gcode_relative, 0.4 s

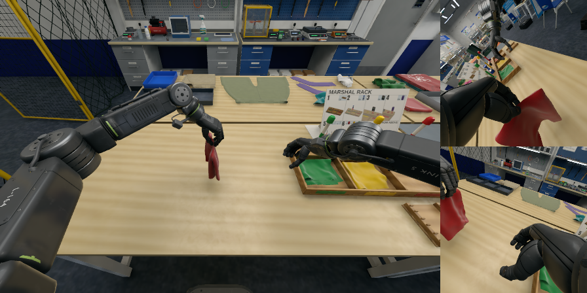R 485 -232 224, -8 42 -90, 100 -1 -9, 44, tips 12 11 105, 18 67 105, 3 68 105, -11 68 102, -23 69 92. L 553 26 233, 0 0 -100, 5 100 0, 0, tips 13 -36 103, 18 -48 105, 4 -48 105, -11 -44 102, -24 -45 92. Base. Head 0 45. Camera 136 0 636, 70 0 -71, 0 -100 0

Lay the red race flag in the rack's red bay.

T1 G91 G1 X0.0 Y0.0 Z0.0 A0.0 B0.0 C0.0 S43.8
T2 M100 (ring) 0.7 1.2 0.8
M100 (base) -0.5 -111.8 0.0
